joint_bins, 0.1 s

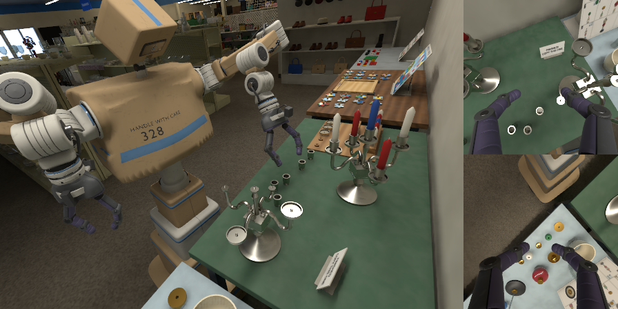R joints 146 51 -122 133 -78 32 114, 288 -326 262, 0 0 -100, 62 78 1, 36, tips 0 -27 146, 0 26 146. L joints 120 27 -106 113 -69 -7 -107, 477 164 254, 50 -11 -86, -21 -98 0, 67, tips 0 42 146, 0 -42 146. Torso joints 479. Base. Camera 782 -338 637, -63 57 -53, 72 69 -12

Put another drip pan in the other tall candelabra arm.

128 128 128 128 128 128 128 73 128 128 128 128 128 128 129 138 127 140 124 125 137 137 128 128 128 128 128 128 128 128 128 128
